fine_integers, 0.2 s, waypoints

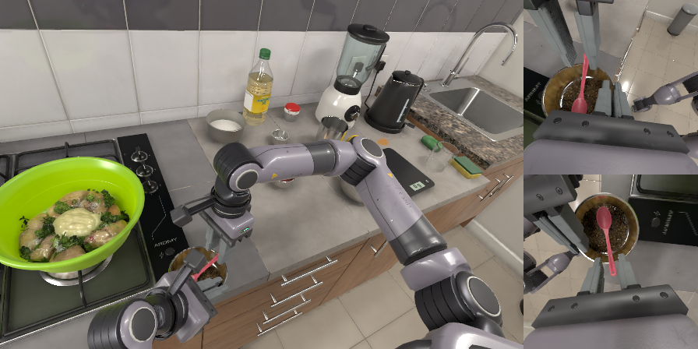R 452 -255 111, 3 13 -99, 87 -48 -4, 28. L 427 -193 87, -32 -71 -63, -87 48 -9, 8. Camera 357 43 624, 11 -73 -68, -94 -30 17
45180,-25517,11093,-26237,-15442,-1356,2818,42659,-19282,8689,11542,-20371,6523,770

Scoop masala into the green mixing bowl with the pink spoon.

45134,-25618,11893,-26239,-15444,-1356,2818,42669,-19279,8745,11534,-20377,6542,0
